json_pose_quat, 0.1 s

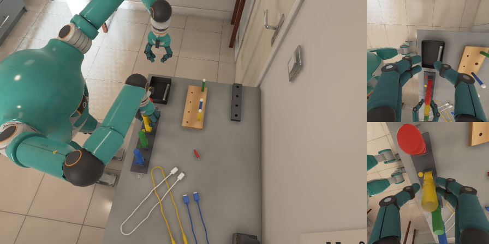R 434 -15 117, 0 0 -100, 98 -19 0, 31, tips 0 -25 146, 12 24 146, -12 23 147. L 434 249 195, -13 0 -99, 99 0 -13, 24, tips 0 21 145, 12 -20 146, -12 -20 147. Base. Camera 639 -433 948, -6 46 -89, 99 15 2
{"right": {"position": [0.434, -0.015, 0.117], "rotation": [0.001, 0.771, 0.636, -0.001], "gripper": 0.031, "thumb": [0.000, -0.025, 0.146], "index": [0.012, 0.024, 0.146], "middle": [-0.012, 0.023, 0.147]}, "left": {"position": [0.434, 0.249, 0.195], "rotation": [0.046, -0.706, -0.705, 0.046], "gripper": 0.024, "thumb": [0.000, 0.021, 0.145], "index": [0.012, -0.020, 0.146], "middle": [-0.012, -0.020, 0.147]}, "base": [0.000, 0.000, 0.000]}

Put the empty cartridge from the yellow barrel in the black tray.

{"right": {"position": [0.435, -0.014, 0.117], "rotation": [0.001, 0.900, 0.435, -0.002], "thumb": [0.000, -0.024, 0.145], "index": [0.012, 0.023, 0.146], "middle": [-0.012, 0.022, 0.147]}, "left": {"thumb": [0.000, 0.022, 0.146], "index": [0.012, -0.019, 0.146]}}
